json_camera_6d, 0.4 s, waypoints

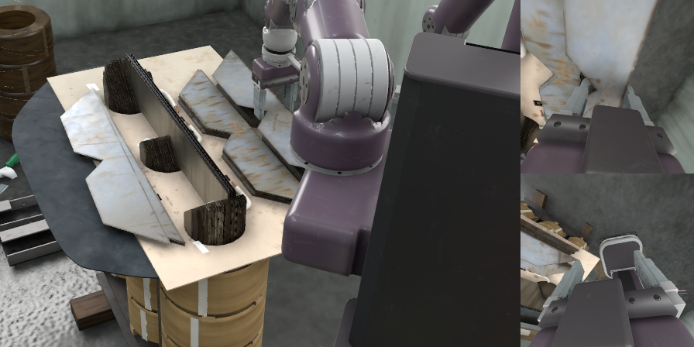R 299 -75 1319, -6 79 61, 95 22 -20, 94. L 30 -143 1556, -6 79 61, 88 -25 40, 63. Camera 902, 6 -79 -62
{"right": {"position": [0.299, -0.075, 1.319], "rotation": [0.295, -0.574, 0.764, 0.954, 0.224, -0.199], "gripper": 0.094}, "left": {"position": [0.030, -0.143, 1.556], "rotation": [-0.465, -0.565, 0.682, 0.884, -0.246, 0.398], "gripper": 0.063}}

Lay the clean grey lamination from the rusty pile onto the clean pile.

{"right": {"position": [0.299, -0.075, 1.319], "rotation": [0.295, -0.575, 0.763, 0.954, 0.225, -0.198], "gripper": 0.094}, "left": {"position": [0.024, -0.190, 1.511], "rotation": [-0.465, -0.566, 0.681, 0.883, -0.245, 0.399], "gripper": 0.056}}
